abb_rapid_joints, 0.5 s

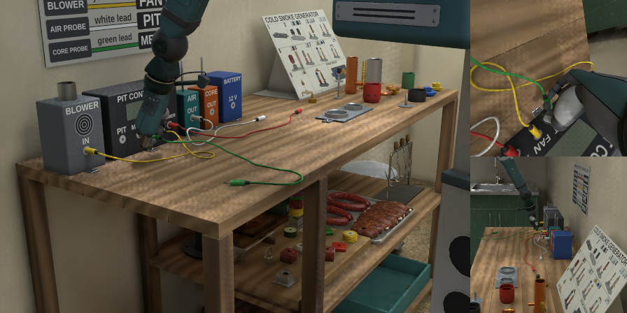R joints -28 72 79 7 -96, 616 259 839, 59 -36 -72, -25 77 -59, 2, tips 17 34 106, 18 57 109, 6 45 62. Torso joints 803. Base. Camera -511 832 1192, 78 -55 -30, -58 -81 -2
MoveAbsJ [-28.3,72.2,79.1,7.2,-95.7], vmax, fine, tool0;
g_MoveTo 2.1;
Set_thumb [17.1,33.9,106.4];
Set_index [18.3,57.0,108.8];
Set_middle [6.2,45.0,62.2];
Set_torso [803.3];
Set_base [0.0,0.0,0.0];

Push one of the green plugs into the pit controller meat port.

MoveAbsJ [-28.1,73.2,77.2,5.3,-98.8], vmax, fine, tool0;
g_MoveTo 0.0;
Set_thumb [17.1,42.0,102.5];
Set_index [20.4,47.0,101.8];
Set_middle [6.2,45.0,62.1];
